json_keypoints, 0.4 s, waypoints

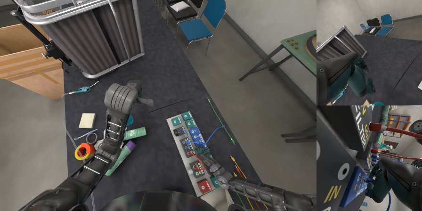R 222 -315 70, 87 -17 -45, 19 98 0, 2, tips 15 35 105, 19 59 108, 7 45 62, -10 44 55. L 451 91 419, 0 0 -100, -100 0 0, 11, tips 18 -28 106, 18 -65 107, 6 -43 75, -10 -41 66. Base. Head 0 69. Camera 216 0 895, 36 0 -93, 0 -100 0
{"right": {"points": [116.7, -294.7, 124.0, 219.6, -326.0, 69.6, 223.7, -304.8, 69.6], "thumb": [15.3, 35.4, 105.3], "index": [18.8, 59.0, 107.8], "middle": [6.6, 45.0, 62.2], "ring": [-10.0, 43.9, 55.0]}, "left": {"points": [451.0, 90.9, 539.4, 435.6, 90.9, 419.4, 466.4, 90.9, 419.4], "thumb": [17.5, -28.4, 106.3], "index": [17.6, -65.4, 107.4], "middle": [6.2, -43.1, 74.6], "ring": [-10.1, -40.8, 65.8]}, "base": [0.0, 0.0, 0.000], "head": [0.000, 1.200]}

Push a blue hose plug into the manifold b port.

{"right": {"points": [112.1, -295.5, 123.2, 214.9, -326.3, 68.5, 218.9, -306.3, 68.4], "thumb": [17.7, 50.9, 97.6], "index": [21.0, 44.3, 99.2], "middle": [6.6, 45.0, 62.6], "ring": [-10.0, 43.5, 55.5]}, "left": {"points": [450.5, 90.8, 539.1, 434.7, 90.8, 419.1, 466.1, 90.8, 419.1], "thumb": [17.2, -27.8, 106.4], "index": [17.6, -65.4, 107.3], "middle": [6.2, -43.2, 74.7], "ring": [-10.1, -40.8, 65.9]}, "base": [0.0, 0.1, 0.000]}
